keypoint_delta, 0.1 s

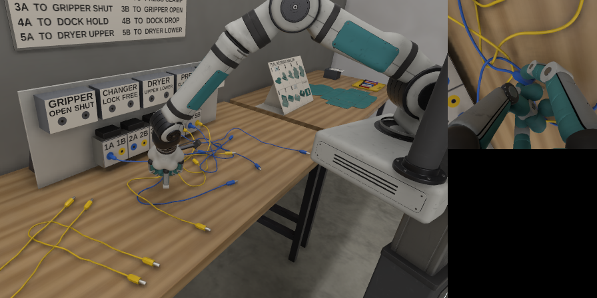R -143 538 877, -9 87 49, -46 40 -79, 29, tips 0 29 99, 11 -6 146, 16 22 108, -8 10 146, 14 5 119. Base. Camera 593, 4 45 89, 100 -9 0

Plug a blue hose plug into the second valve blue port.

R532500481494507487508494511t500499502i489507492m500500500r510491492l501501498 B500500500
